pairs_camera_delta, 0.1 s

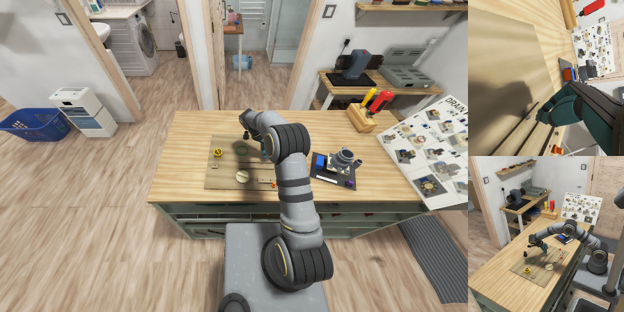R 154 1 784, -4 86 50, 99 -2 12, 0, tips 13 34 105, 14 43 106, 5 37 59. Base. Head 0 53. Camera 676, 0 -60 -80

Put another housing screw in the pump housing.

position x=-2 y=+0 z=+1 rotation rx=-7.0 ry=+5.3 rz=+1.9 grip=+1 thumb thumb_x=+1 thumb_y=+5 thumb_z=-1 index index_x=+0 index_y=-4 index_z=-1 middle middle_x=+0 middle_y=+0 middle_z=+0 | base forward=+0 left=+0 turn_left=+0.0 | head pan=+0.1 tilt=+0.0
